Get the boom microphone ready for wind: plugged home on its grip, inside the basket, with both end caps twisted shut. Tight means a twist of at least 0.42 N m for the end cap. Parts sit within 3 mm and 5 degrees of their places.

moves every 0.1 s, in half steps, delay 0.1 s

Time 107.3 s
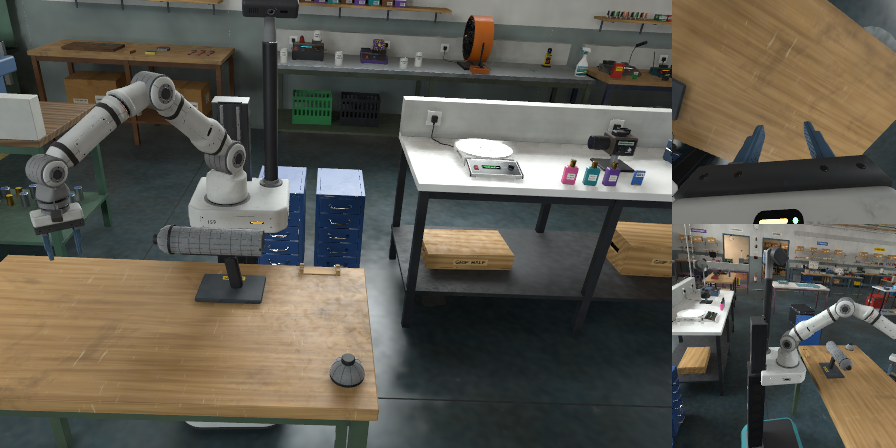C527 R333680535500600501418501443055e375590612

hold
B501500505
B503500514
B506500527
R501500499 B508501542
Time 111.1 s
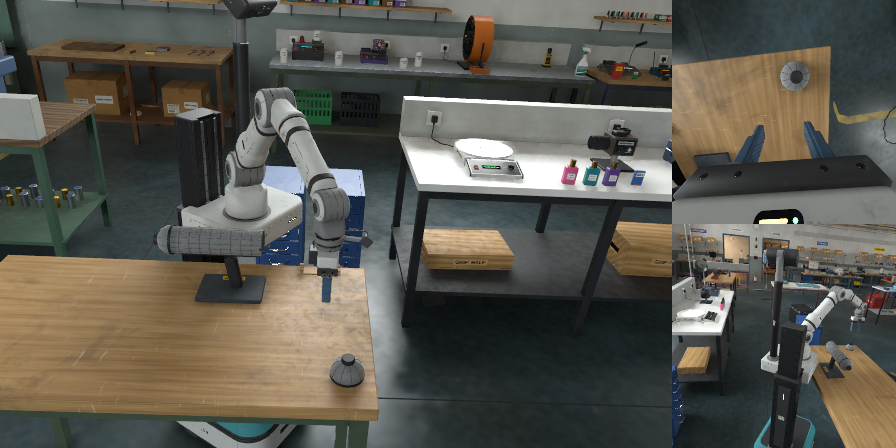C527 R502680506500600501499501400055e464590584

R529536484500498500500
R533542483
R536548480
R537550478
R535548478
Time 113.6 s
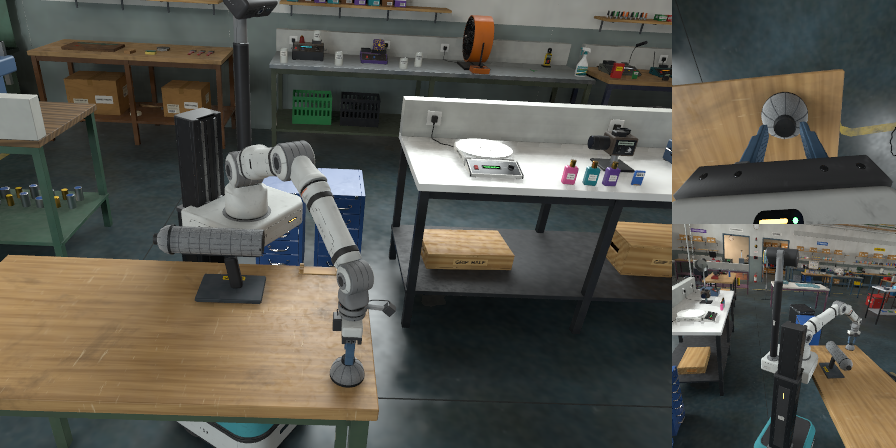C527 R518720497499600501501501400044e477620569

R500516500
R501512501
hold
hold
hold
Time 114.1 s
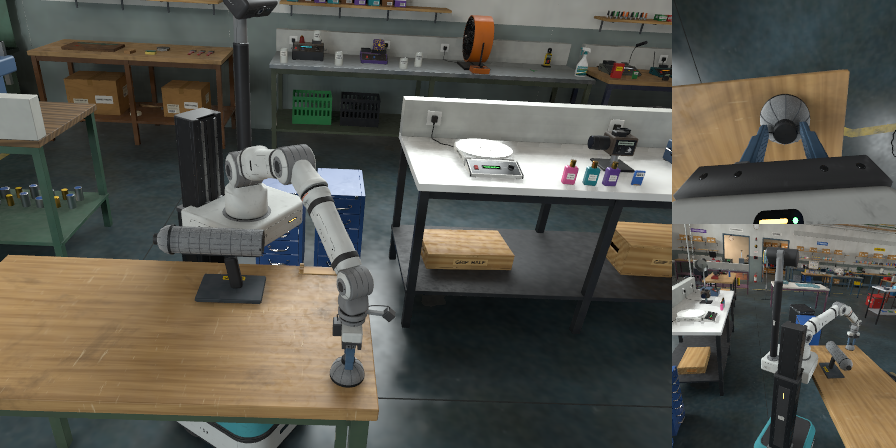C527 R518723497499600501501501400044e477622568

hold
hold
R500500500500500500460
R500500500500500500460
R499500501500500500460
R499500501500500500462
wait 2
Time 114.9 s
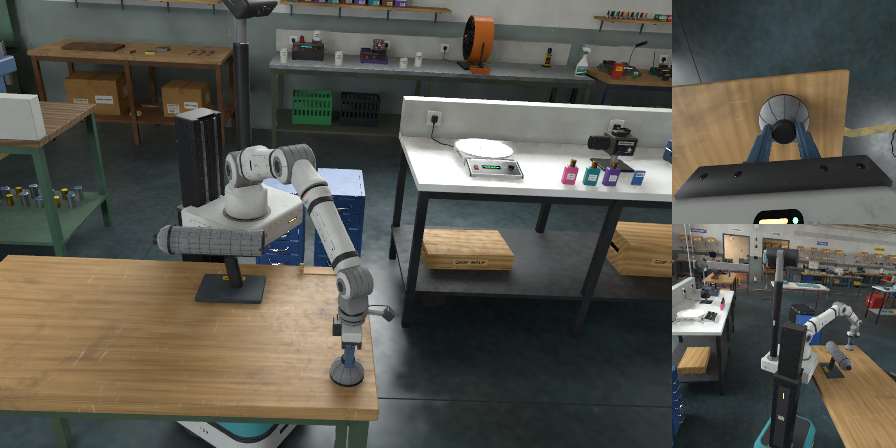C527 R518723497499600501501501400032e477622568

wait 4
R500486500
R499470501
R497456506500500503500
R494454511500500506500
R491454520500500511500
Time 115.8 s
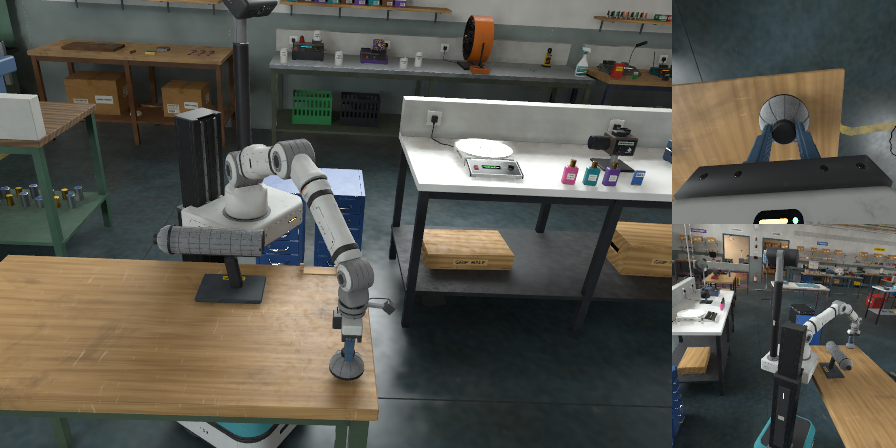C527 R518719497499600501501501400032e477619569

R485460528500500517500
R481466535499500523500
R476472539501500527500
R475476540501500530500
R475478543501500530500
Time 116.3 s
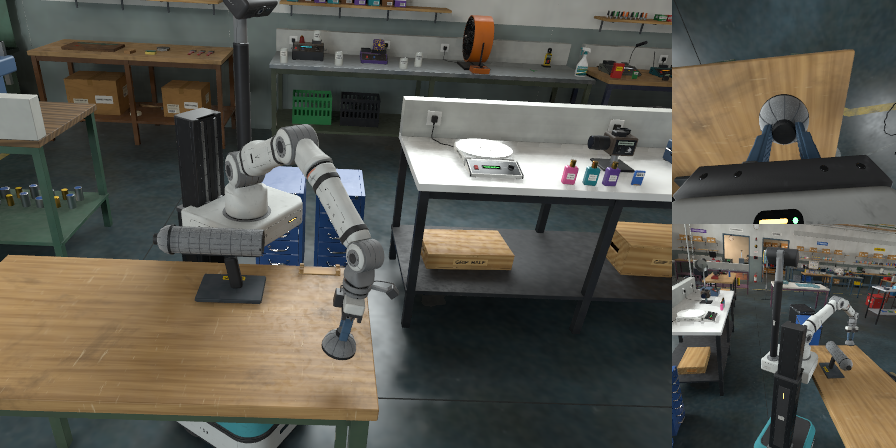C527 R513708505481598501501501400032e478611575

R476478545499500528500
R475480546501500530500
R473480547501500530500
R475478546501500530500
R476474545501500530500
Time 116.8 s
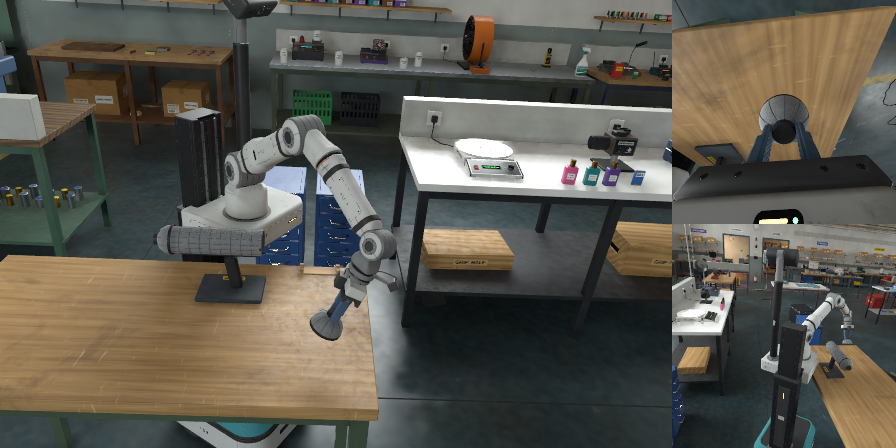C527 R507703517456590501501501400032e482606581

R478472543501500530500
R477476546499500528500
R477478549499500528500
R476480547499500531500
R476482547499500531500
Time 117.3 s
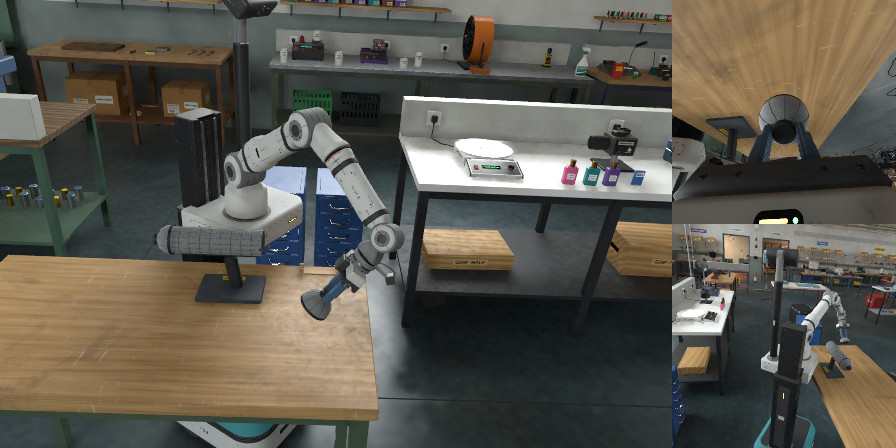C527 R502698528437578500501501400032e486603587

R475488546501500530500
R473490547501500530500
R473492550501502530500
R474494552501502530500
R474494554499500528500
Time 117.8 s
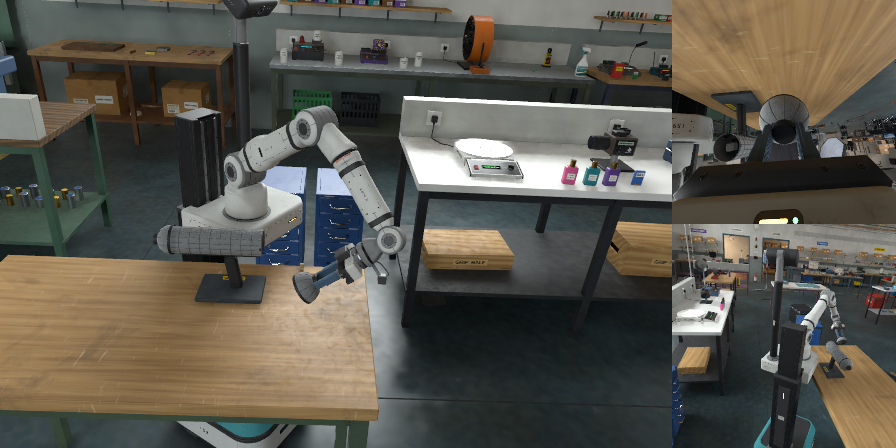C527 R495695541417556500500501400032e490603591

R473494556499500528500
R473494556501500530500
R473494553501500530500
R474494552501500530500
R473494553499502528500
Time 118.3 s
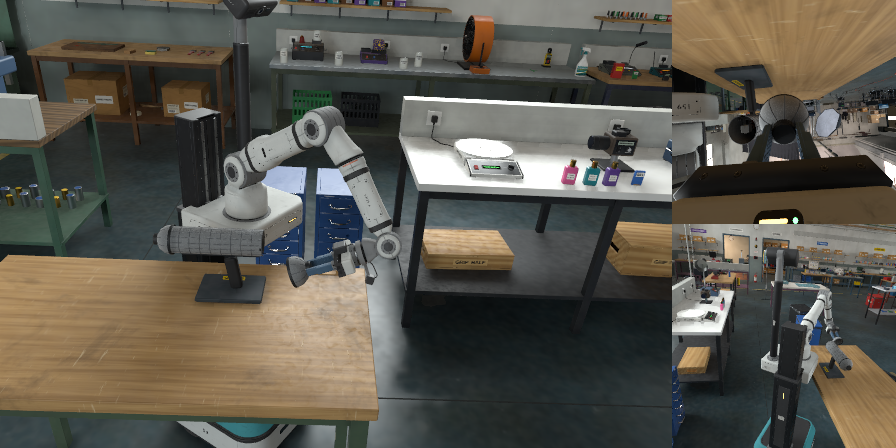C527 R489693554407536500501501400032e495604595

R476496553499502528500
R477496555499500528500
R476496556499500528500
R474494557499500525500
R471494557501502521500
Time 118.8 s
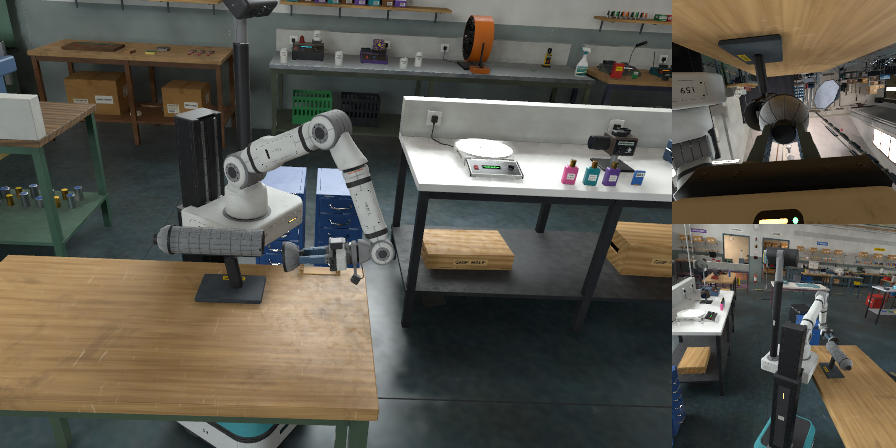C527 R482692569400509500500500400032e500607598

R469496557501502516500
R467498553
R468500544500500503500
R467500529
R468500513
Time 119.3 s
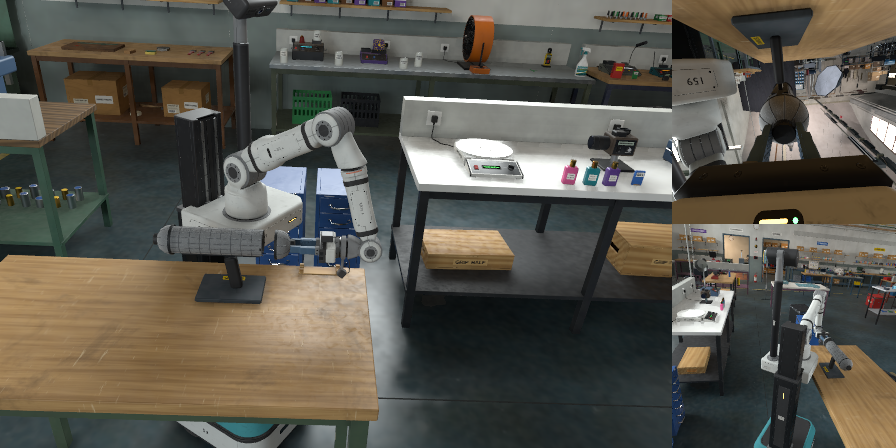C527 R475692581400500500500500400032e502606602

R480500502
hold
hold
hold
hold
hold
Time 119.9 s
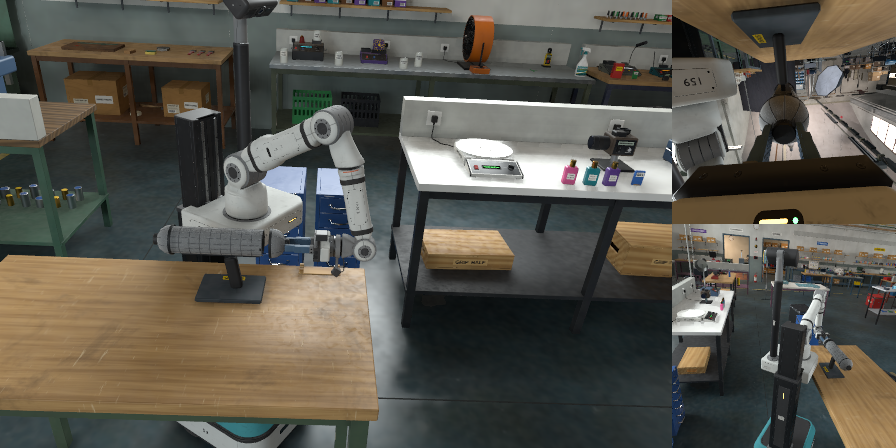C527 R471692583400500500500500400032e501605602

R497498500
R496498498
R493498498
R493498498
R493500498
R494500500
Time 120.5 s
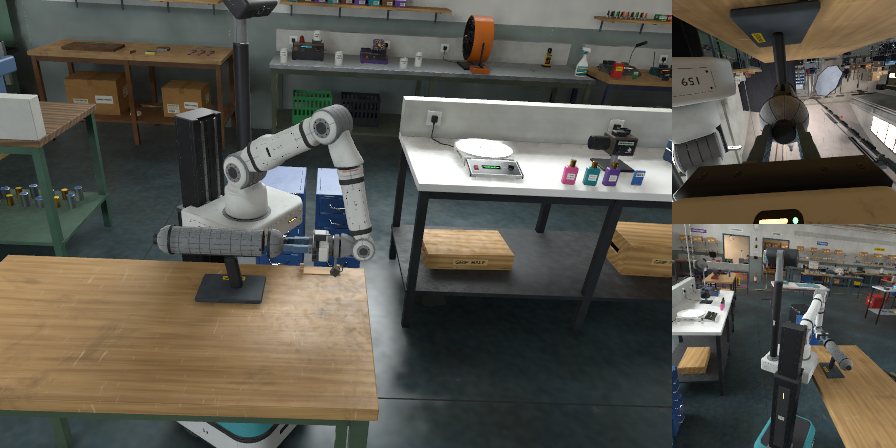C527 R469692583400500500500500400032e500604602

R493500501
R493498501
R493500498
R494500497
R494502500
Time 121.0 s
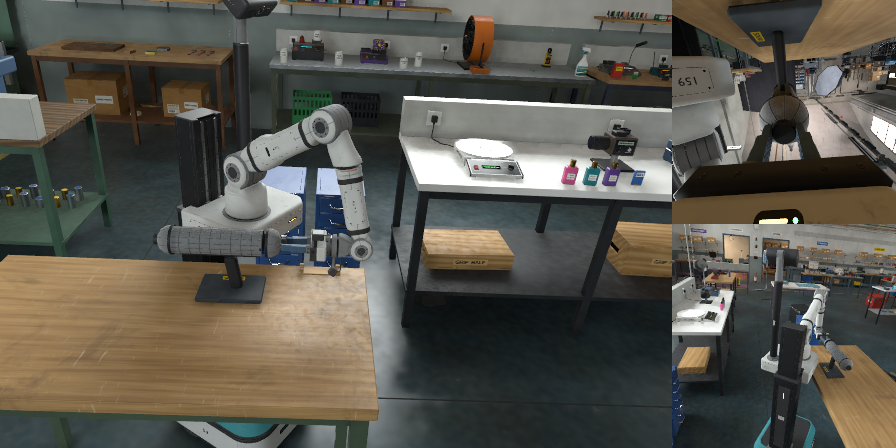C527 R468692583400500500500500400032e500604601

R494502500
R493502501
hold
R494498500
R494498500
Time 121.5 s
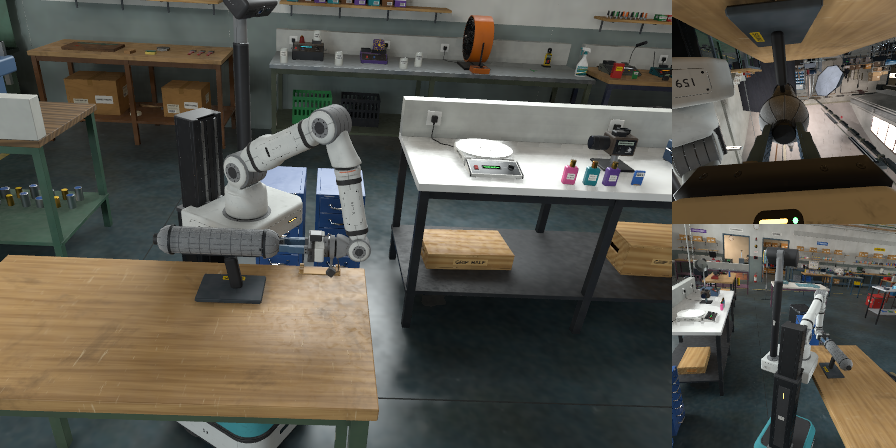C527 R466692582400500500500500400032e499604601

R492498500
R493498498
R494498500
R494498500
R494498500
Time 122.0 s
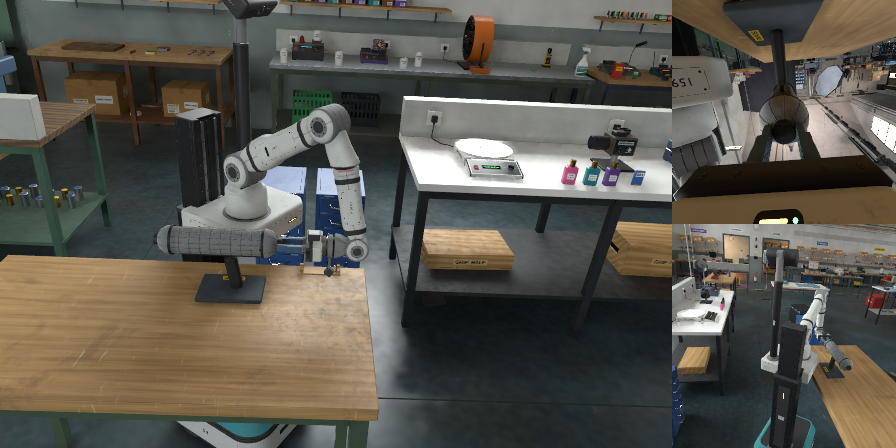C527 R465692582400500500500500400032e499604600

R494500500
hold
R497500500
hold
hold
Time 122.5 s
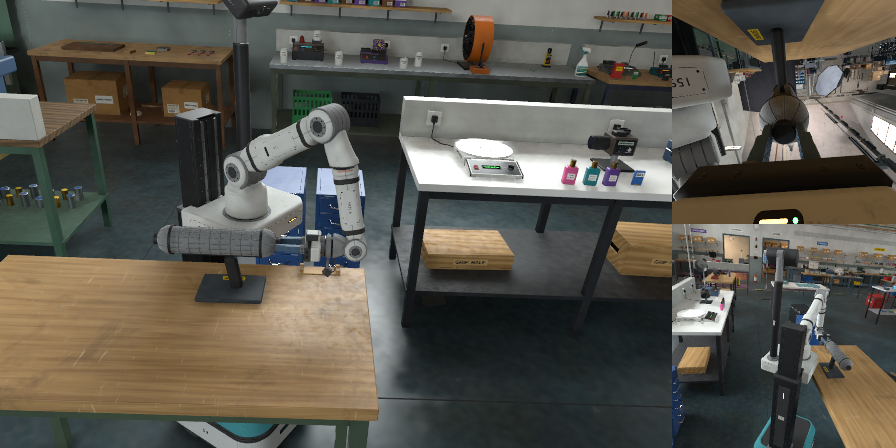C527 R464692582400500500500500400032e498603600

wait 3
R497500500492500500500
R497500500483500500500
R499500499480500499500
R500500500480500499500
R500500500480500499500
R500500500480500499500
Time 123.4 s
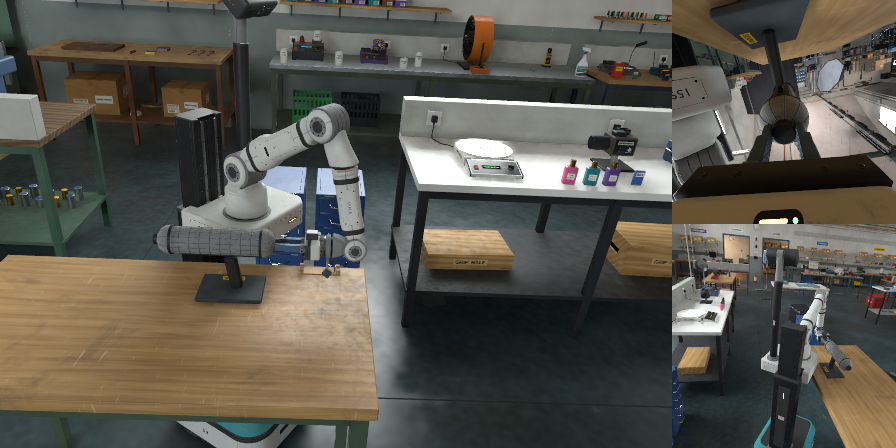C527 R464692582400500500500490401032e498603600

R501500499480500499500
R501500499480500499500
R500500500480500499500
R499500499480500499500
R499500499480500499500
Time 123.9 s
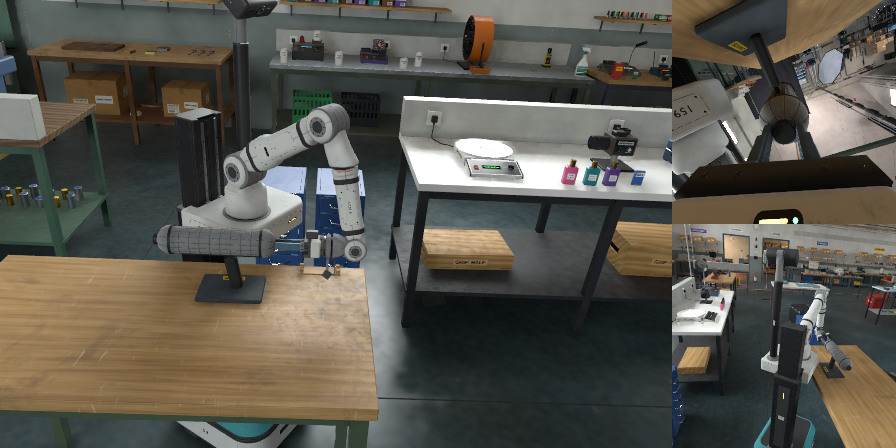C527 R464692582400500500500471404032e498603600

R499500499480500499500
R499498499480500499500
R500498500480500499500
R500498500482500501500
R500500500482500501500
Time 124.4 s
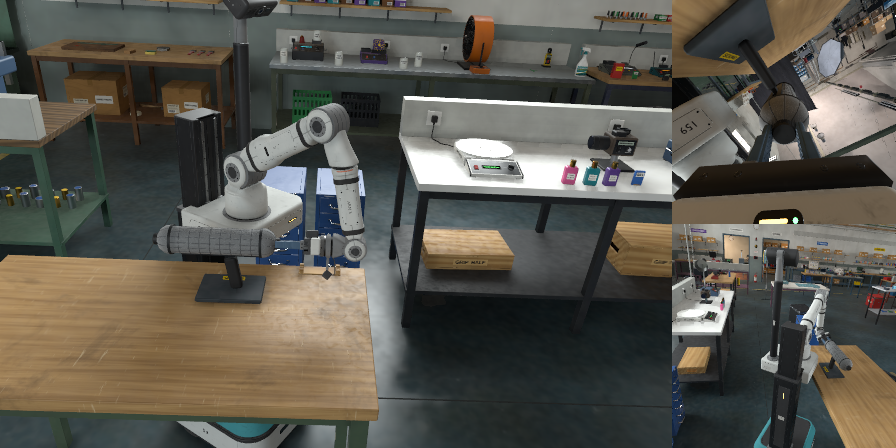C527 R464692582400500500500456410032e498603600

R500500500480500499500
R500500500480500499500
R500500500480500499500
R500500500480500499500
R500500500483500500500
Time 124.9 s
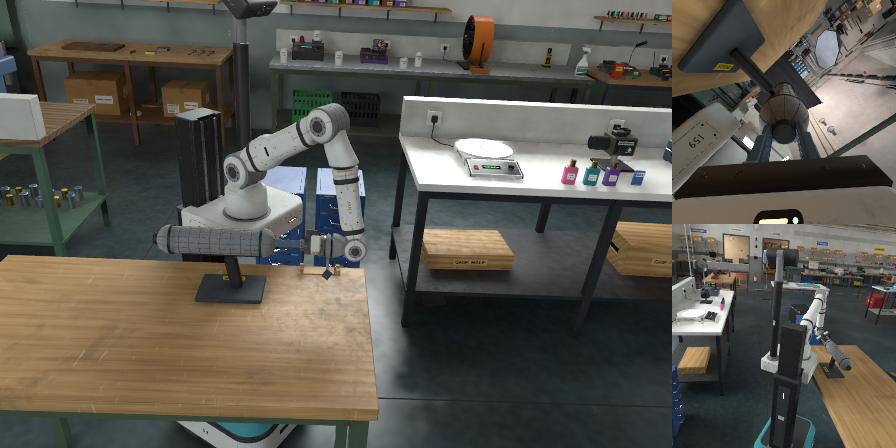C527 R464692582400500500500441419032e498603600

R500498500489500500500
R500500500490500498500
R500500500489500500500
R500500500489500500500
R499500499489500500500
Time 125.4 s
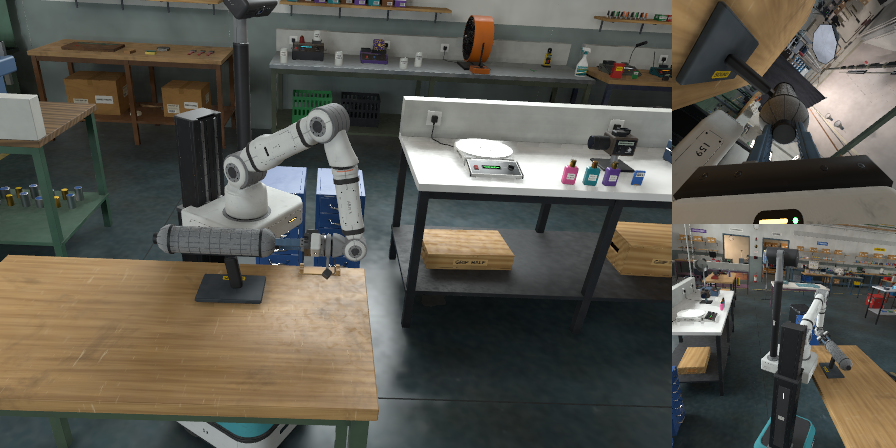C527 R464692582400500500500432427032e498603600

R499500499489500500500
R499500499489500500500
hold
R500500500494500500500
hold
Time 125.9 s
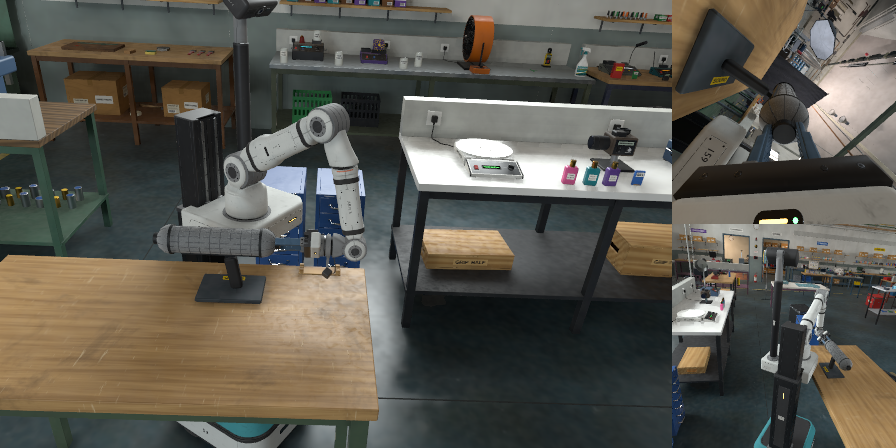C527 R464692582400500500500426433032e498603600

R501500499494500500500
hold
R501500499494500500500
hold
R501500499494500500500
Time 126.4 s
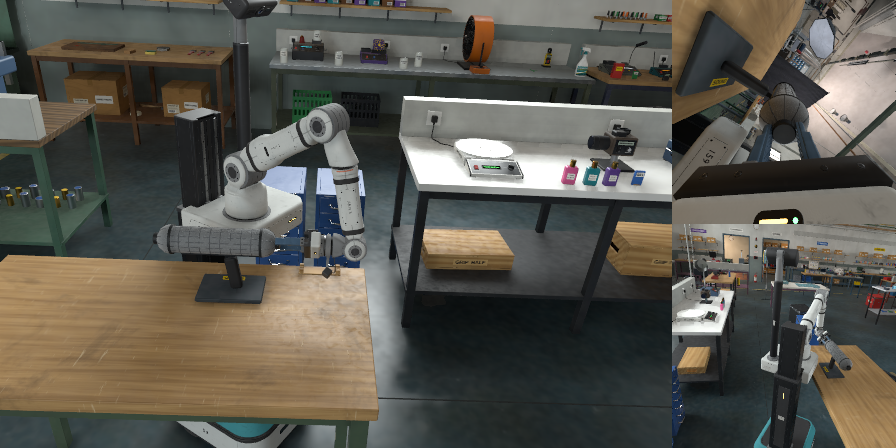C527 R464692582400500500500424435032e498603600

hold
R501500499494500500500
hold
R501502499494500500500
hold
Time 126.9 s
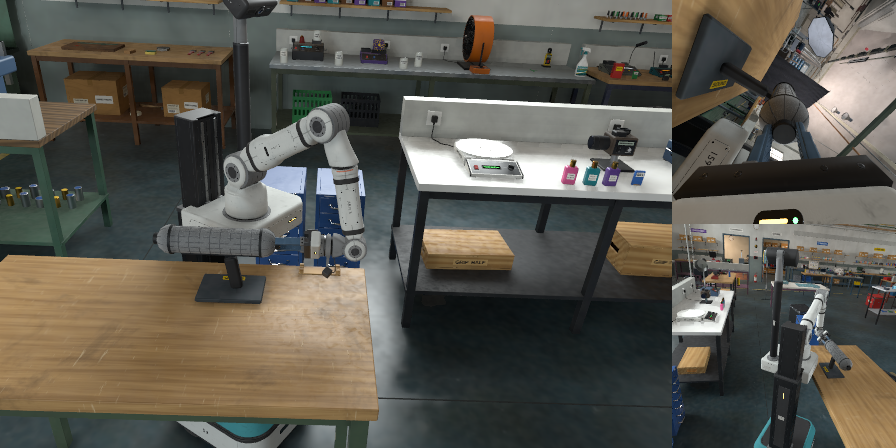C527 R464692582400500500500422437032e498603600

R500500497494500500500
R500500497494500500500
R500500497494500500500
R499500499494500500500
hold
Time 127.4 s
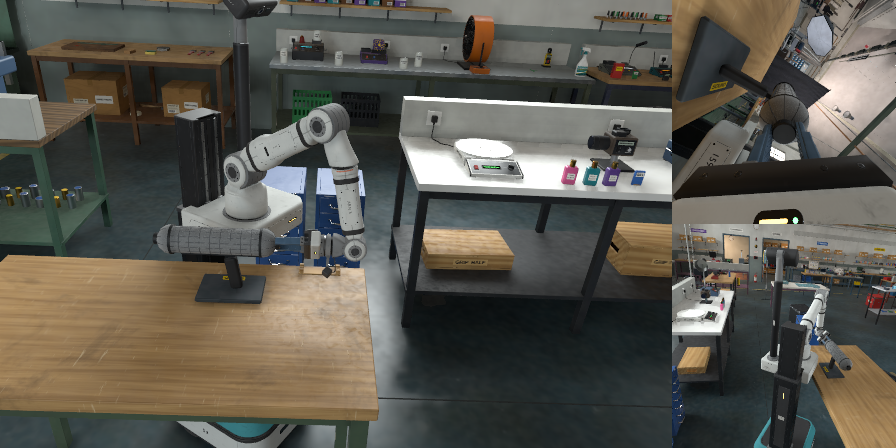C527 R464692582400500500500421439032e498603600

R499500499494500500500
hold
R499500499494500500500
R499500499494500500500
R499500499494500500500
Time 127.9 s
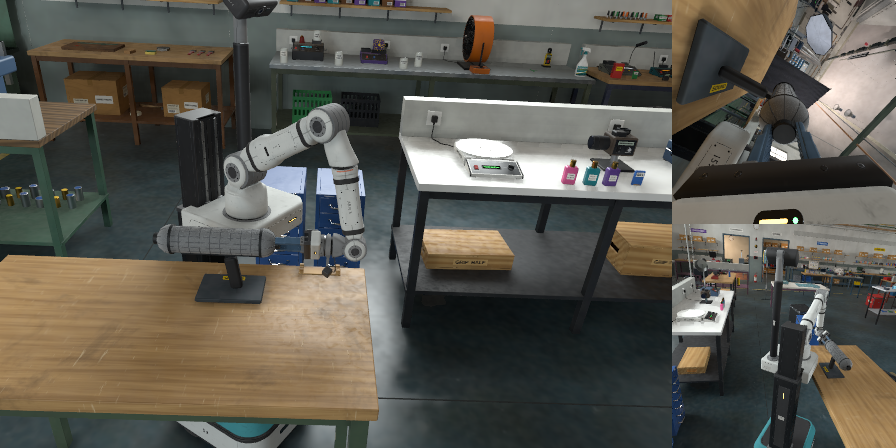C527 R464692582400500500500419441032e498603600

R499500499494500500500
R499500499494500500500
R499500499494500500500
R499502499494500500500
R499502499494500500500
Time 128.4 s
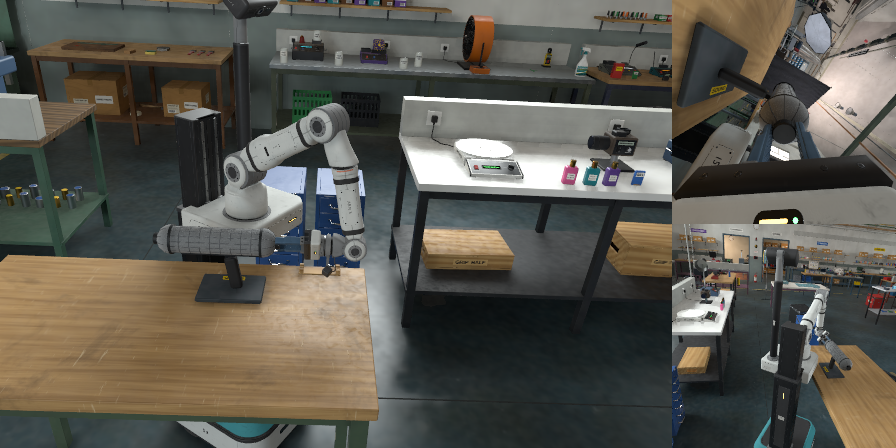C527 R464692582400500500500417444032e498603600

R499500499494500500500
R499500499494500500500
R500502497494500500500
R500502497494500500500
R500502497494500500500
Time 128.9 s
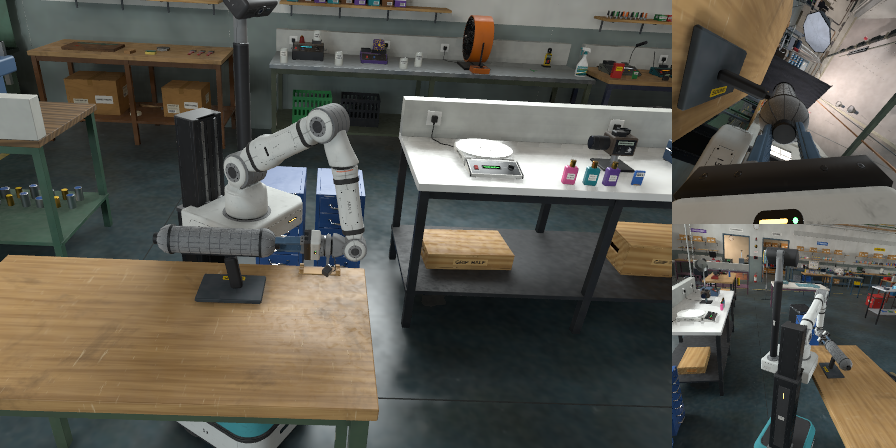C527 R464692582400500500500416446032e498603600

R500502497494500500500
R500502497494500500500
R500502497494500500500
R501502499494500500500
R501502499494500500500
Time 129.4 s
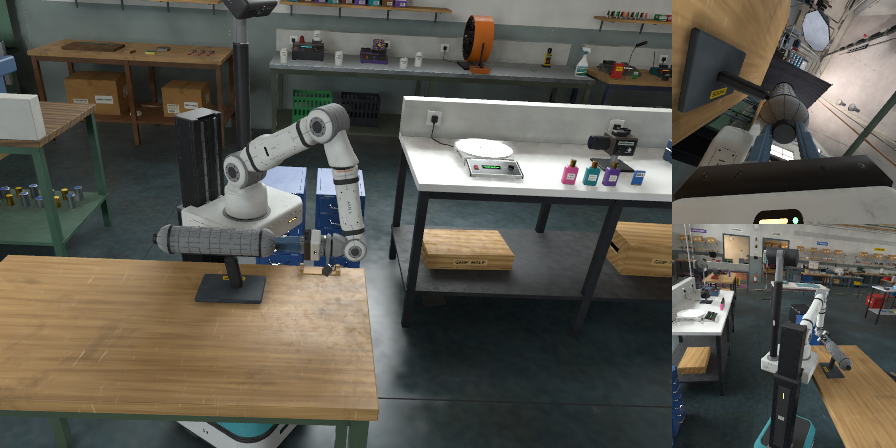C527 R464692582400500500500414448032e498603600

R501502499494500500500
R501502499493500498500
hold
R501502499494500500500
R501502499492500500500
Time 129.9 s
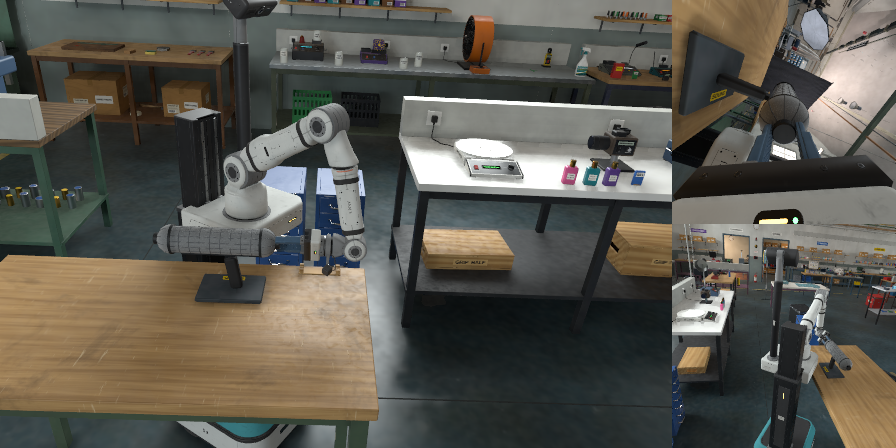C527 R464692582400500500500413451032e498603600

R501502499489500500500
R501502499486500500500
R501502499486500500500
R501502499487500498500
R500500500503500500500 B500500500
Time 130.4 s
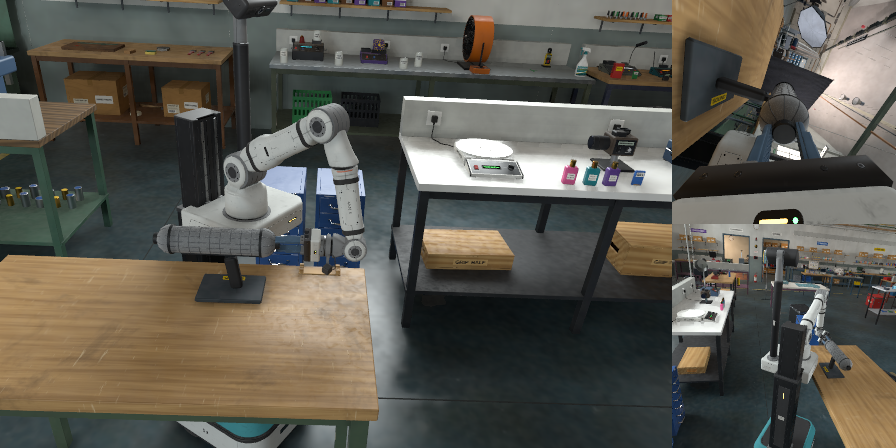C527 R464692582400500500500410456032e498603600

hold
hold
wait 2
R500498500499500501500
R500498500497500500500
R500498500496500501500
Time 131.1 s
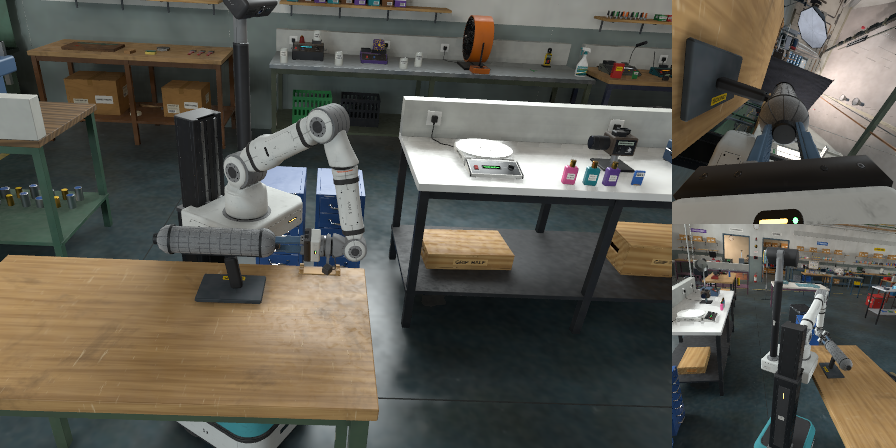C527 R464692582400500500500410456032e498603600

R501500501496500501500
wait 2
R500500500499500501500
R500500500496500501500
hold
R500500500494500500500
hold
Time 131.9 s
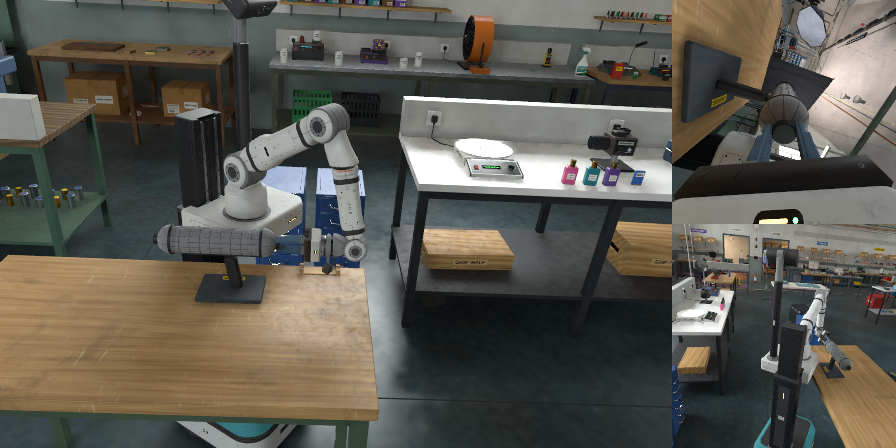C527 R464692582400501500500409459032e498603600

hold
R501500499497500500500
R501500499499500501500
R503500500500500500500
R503500500501500501500
R504500502504500502500
R506500500
R504500502503500500500
hold
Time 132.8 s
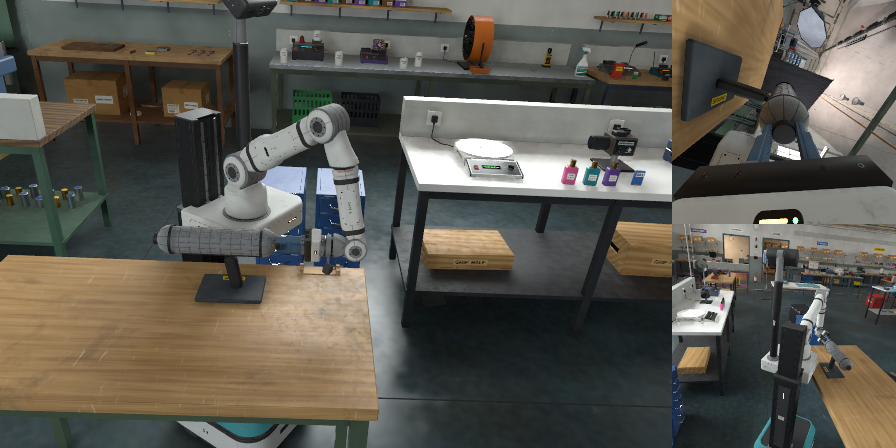C527 R464692582400500500500410457032e498604600

hold
hold
hold
R500500500
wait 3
R501500501500500500528
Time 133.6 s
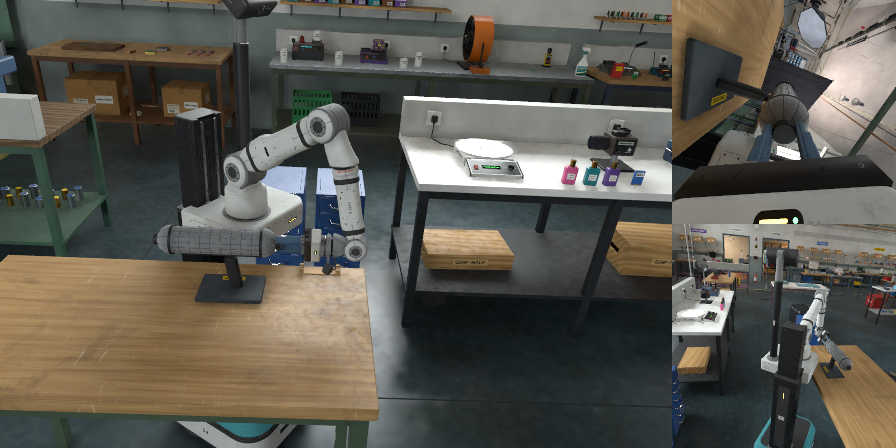C527 R464692582400500500500410456032e498603600

hold
hold
hold
hold
hold
hold
